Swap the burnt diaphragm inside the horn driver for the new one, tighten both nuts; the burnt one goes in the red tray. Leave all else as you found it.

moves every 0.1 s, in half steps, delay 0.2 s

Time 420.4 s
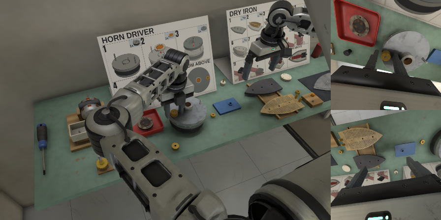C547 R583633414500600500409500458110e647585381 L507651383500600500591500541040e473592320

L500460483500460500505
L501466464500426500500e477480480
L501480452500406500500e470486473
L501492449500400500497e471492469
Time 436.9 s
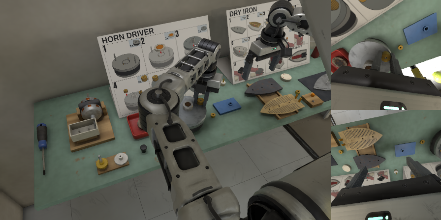C547 R583633414500600500409500458110e647586381 L531652396500600500595500467022e497592333

L500500500500382500500e500496500
L500498500500380500500
L501498502500378500500
L500502500500378500500
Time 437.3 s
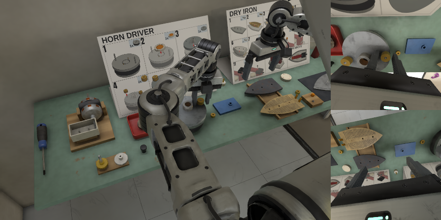C547 R583633414500600500409500457110e647586381 L531652396500600500597500523036e496593333

L500500500500380500500
L500498500500380500500e499498498
L500500500500378500500
L500500500500378500500
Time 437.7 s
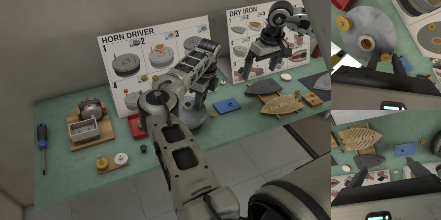C547 R583633414500600500409500457110e647585381 L532652396500600500543500590036e496594333

L500500500499380498500e500500500
L500500500499380498500
L500500500500380500500
L502502499498380501500
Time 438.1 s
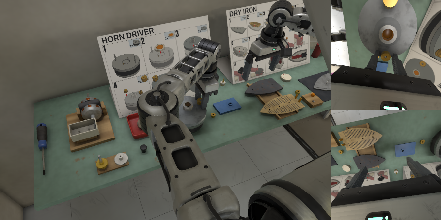C547 R583633414500600500409500457110e647585381 L532652396500600500456500590036e496594333

L500500500500380500500e501498502
L500500500500378500500
L500498500500378500500
L500500500499380498500e499500498
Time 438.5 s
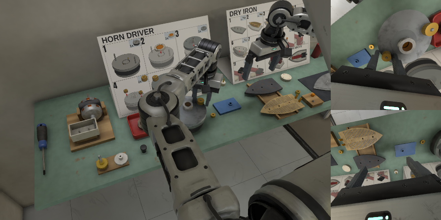C547 R583633414500600500409500458110e647585381 L532652397500600500403500523036e497594333

L500500500500380500500
L498500501500378500500
L502500499500380500500
L499500498500380500500e499504498
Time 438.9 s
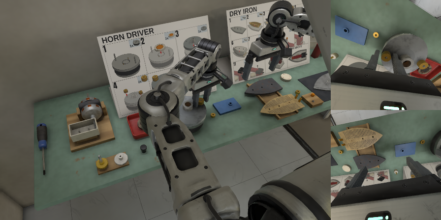C547 R583633414500600500409500458110e647585381 L531652397500600500421500438036e497594333

L500500500500380500500
L500500500500378500500e499502498
L500502500500378500500
L498500501500396500476
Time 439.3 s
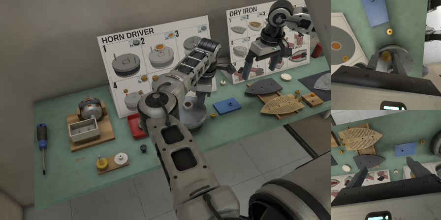C547 R583633414500600500409500457110e647585381 L531652397500600500498500400036e497595333

L500500500500478500500e499498498
L500500500500568500500
L500500500500612500500
L500500500502620499500e498496501
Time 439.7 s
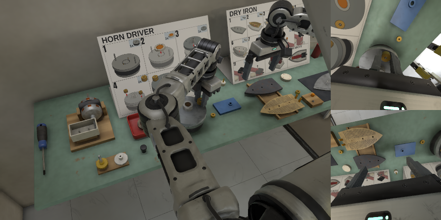C547 R583633414500600500409500458110e647585381 L531652396500600500555500417022e497596333

L500500500502622499500
L500500500500622500500
L500500500500620500500e500496500
L500500500502620499500
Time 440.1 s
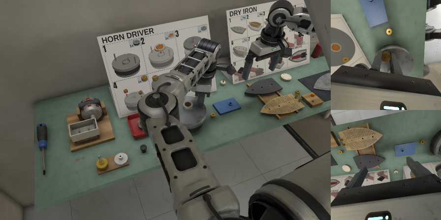C547 R583633414500600500409500457110e647585381 L531652396500600500485500401022e497595333

L500500500502622499500
L501500502500622500500e500492500
L501500502500620500500
L501500502502620499500
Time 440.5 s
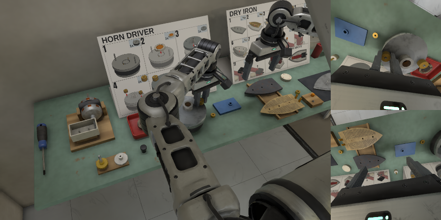C547 R583633414500600500409500457110e647585381 L531652396500600500408500460022e497595333

L501500502502622499500
L501500502500622500500e502498499
L501500502502620499500
L501500502502620499500
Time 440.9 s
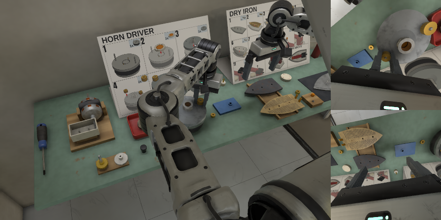C547 R583633414500600500409500458110e647585381 L531652396500600500411500546022e497594333

L501500502500622500500e500496500
L501500502500622500500
L503500500500620500500
L503500500500620500500e499492498
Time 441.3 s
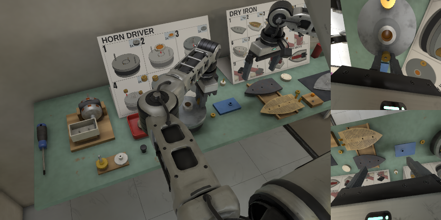C547 R583633414500600500409500457110e647585381 L531652396500600500480500598022e497594333

L503500500500622500500
L503500500500622500500
L503500500500622500500
L503500500500620500500
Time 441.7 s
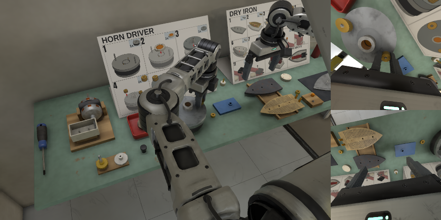C547 R583633414500600500409500458110e647585381 L531652396500600500564500577022e497593333

L502502499500620500500e501498502
L502502499500614500500
L502502499500572500500
L502502499500526500500
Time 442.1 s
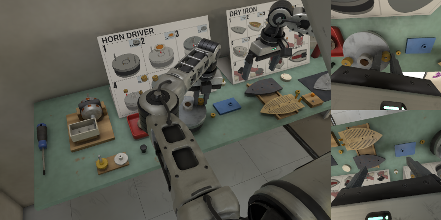C547 R583633414500600500409500458110e647585381 L531652396500600500600500499022e497593333

hold
hold
L502500499500450500514
L502500499500402500500e501498502
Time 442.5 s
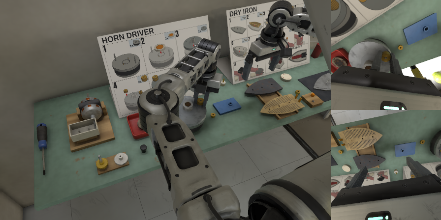C547 R583633414500600500409500457110e647585381 L531652396500600500595500467022e497593333

L502500499500380500500
L502500499500378500500
L500500500500378500500e501500502
L498500501500378500500
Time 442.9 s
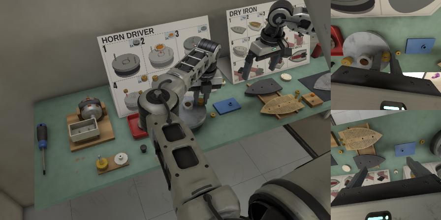C547 R583633414500600500409500457110e647585381 L531652396500600500597500523031e497593333

L498500501500378500500
L500500500500378500500e501500502
L498500501500380500500
L500498500500380500500
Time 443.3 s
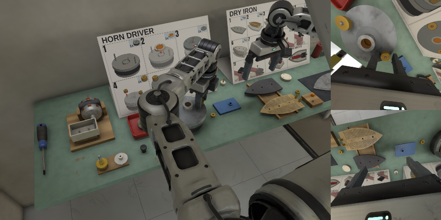C547 R583633414500600500409500458110e647585381 L532652396500600500543500590036e497594333

L499500498499380498500e497500500
L500500500499378498500
L498500501500378500500
L500500500500380500500e502502503
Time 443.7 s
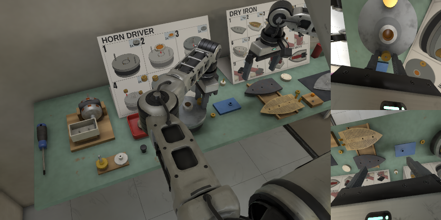C547 R583633414500600500409500458110e647585381 L532652396500600500457500590036e496594333

L500500500500380500500
L500500500500380500500
L502500499499380498500e500502500
L500500500499380498500
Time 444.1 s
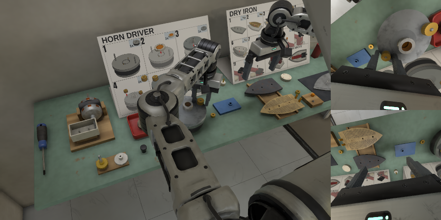C547 R583633414500600500409500458110e647585381 L531652397500600500403500523036e496594333

L500500500500378500500e501500502
L500502500500378500500
L500500500500380500500
L500500500500380500500e500502500
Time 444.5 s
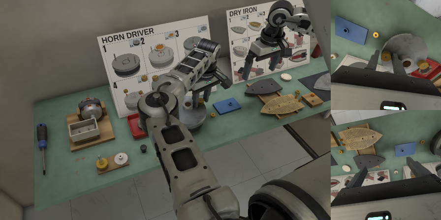C547 R583633414500600500409500457110e647585381 L531652397500600500421500438036e497595333

L500500500500380500500
L500500500500380500500e501500502
L500500500500378500500
L500500500500394500476
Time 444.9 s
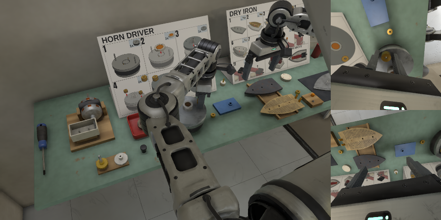C547 R583633414500600500409500457110e647585381 L531652397500600500498500400036e497595333

L500500500500478500500
L500500500500568500500e499496498
L500502500500612500500
L500502500500620500500
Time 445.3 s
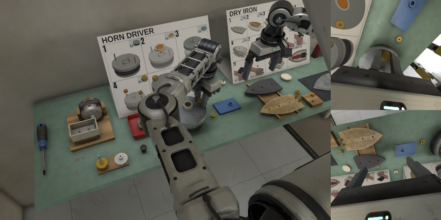C547 R583633414500600500409500457110e647585381 L531652397500600500555500417024e497596333

L500502500500622500500e496492498
L500500500500622500500
L500500500500620500500
L500500500500620500500
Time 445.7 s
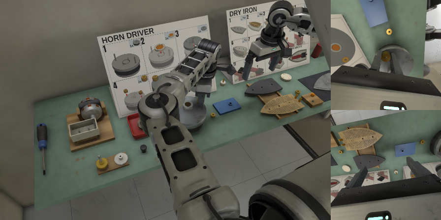C547 R583633414500600500409500457110e647585381 L531652396500600500485500401024e497595333

L501500502500622500500e499494498
L501502502500622500500
L501502502500620500500
L501502502500620500500
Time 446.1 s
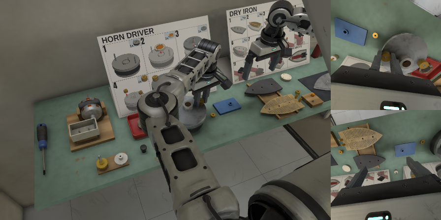C547 R583633414500600500409500458110e647585381 L531652396500600500408500460024e496594333

L501502502500622500500e503494500
L501502502500622500500
L501502502500620500500
L501502502500620500500
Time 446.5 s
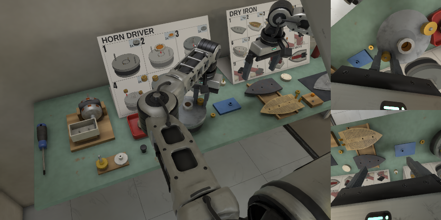C547 R583633414500600500409500457110e647585381 L531652396500600500411500546024e496594333

L501502502500622500500
L503502500500622500500e501496502
L503502500500620500500
L503502500500620500500
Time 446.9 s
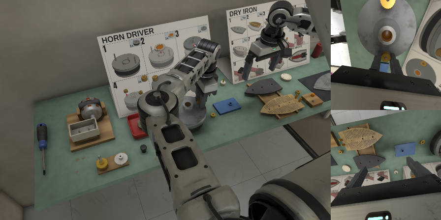C547 R583633414500600500409500457110e647585381 L531652396500600500480500598024e497594333

L503502500500622500500e499494498
L503502500500622500500
L502502499500620500500
L502500499500620500500
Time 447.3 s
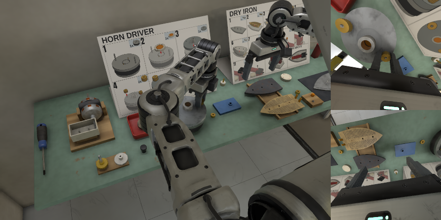C547 R583633414500600500409500458110e647585381 L531652396500600500564500577024e497593333

L502500499500622500500
L502500499500614500500e499496498
L502500499500572500500
hold
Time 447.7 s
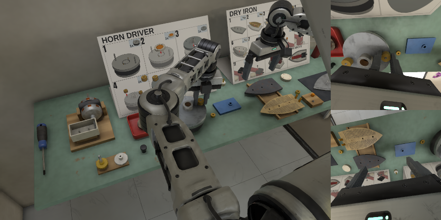C547 R583633414500600500409500458110e647586381 L531652396500600500600500499024e497593333

L502500499500504500500
hold
L502500499500492500515
L500500497500450500512
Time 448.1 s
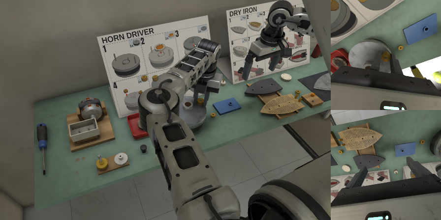C547 R583633414500600500409500457110e647585381 L531652396500600500594500467024e497593333

L500500497500404500500
L498500501500382500500e500498500
L498502501500378500500
L500500500500378500500
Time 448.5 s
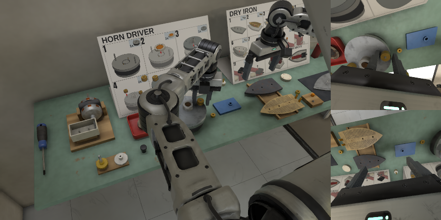C547 R583633414500600500409500457110e647585381 L532652396500600500600500502036e496593333

L500500500500378500500
L500500500500378500500e500498500
L500500500500378500500
L500500500500380500500
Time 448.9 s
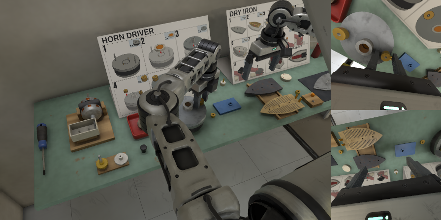C547 R583633414500600500409500458110e647585381 L532652396500600500561500579036e496594333

L500500500499380498500e499498498
L500500500500378500500
L500500500500378500500
L502500499500378500500
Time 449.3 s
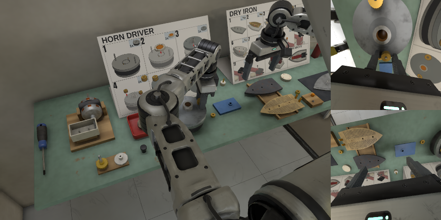C547 R583633414500600500409500458110e647585381 L532653396500600500476500597036e496593333

L500500500500378500500
L500500500500378500500e499496498
L500500500499378498500
L500500500499380498500
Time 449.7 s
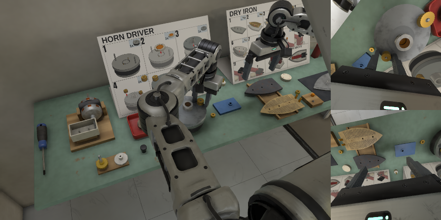C547 R583633414500600500409500458110e647585381 L532652396500600500409500542036e496594333

L500502500500380500500
L500500500500378500500
L500500500500378500500e499500498
L500500500500378500500
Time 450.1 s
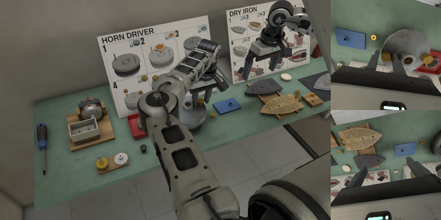C547 R583633414500600500409500457110e647585381 L532653397500600500411500455036e497595333

L500500500500378500500
L500500500500380500500e499500498
L500500500500396500476
L500500500500476500500
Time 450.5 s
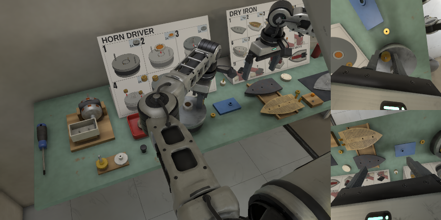C547 R583633414500600500409500457110e647585381 L531653396500600500480500402036e497595333

L502500499500564500500
L502500499500608500500
L500500500500618500500e500496500
L500500500500618500500
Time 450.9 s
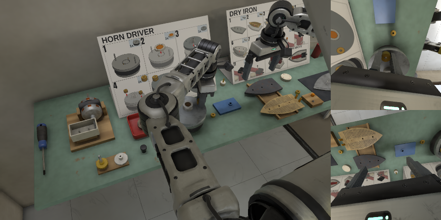C547 R583633414500600500409500457110e647585381 L531652396500600500500500400022e497595333

L500500500500618500500
L500500500500618500500e498492501
L500502500500618500500
L500502500500618500500
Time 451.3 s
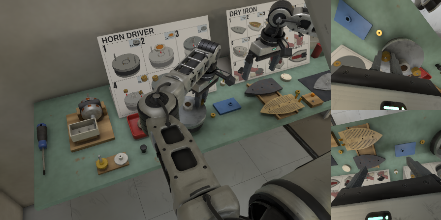C547 R583633414500600500409500458110e647585381 L531653396500600500424500435022e497595333

L500502500500618500500
L500502500500618500500e500496500
L502502499500618500500
L503502500500618500500
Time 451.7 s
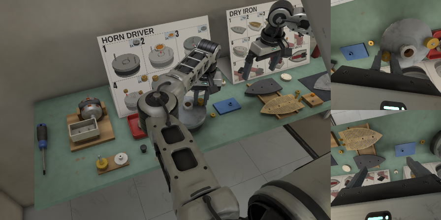C547 R583633414500600500409500458110e647585381 L531653396500600500401500516022e496594333

L503502500500610500500
L503502500500570500500
L502502499500528500500
hold
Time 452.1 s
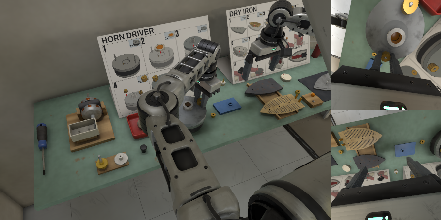C547 R583633414500600500409500457110e647585381 L531653396500600500447500585022e496594333

hold
L503502500500522500500e499492498
L503502500500544500500
L503500500500552500500
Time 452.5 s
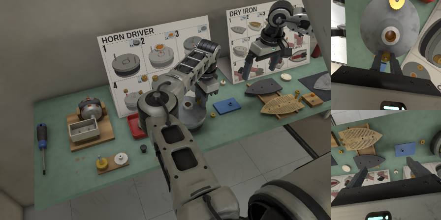C547 R583633414500600500409500457110e647585381 L531653396500600500457500590022e496594333

L503500500500554500500
L503500500500554500500
L503500500500554500500
L502500499500554500500
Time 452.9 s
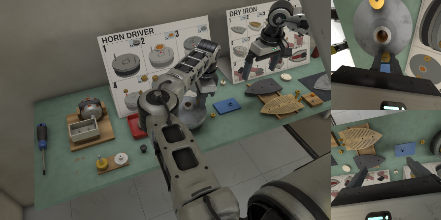C547 R583633414500600500409500457110e647586381 L531653396500600500490500600022e496593333

L502500499500554500500
L502500499500554500500
L502500499500556500500e499492498
L502500499500556500500
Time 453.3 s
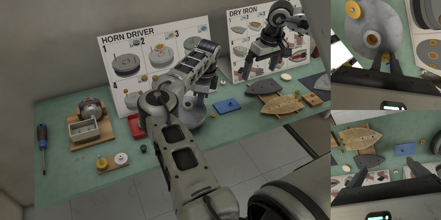C547 R583633414500600500409500458110e647586381 L531653396500600500529500596022e496594333

L502502499500554500500
L502502499500554500500
L502502499500552500500
L502502499500540500500
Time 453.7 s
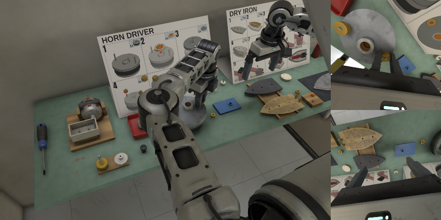C547 R583633414500600500409500457110e647585381 L531653396500600500563500577022e497593333

L502502499500528500500
L502502499500522500500
L502502499500520500500
L502502499500520500500
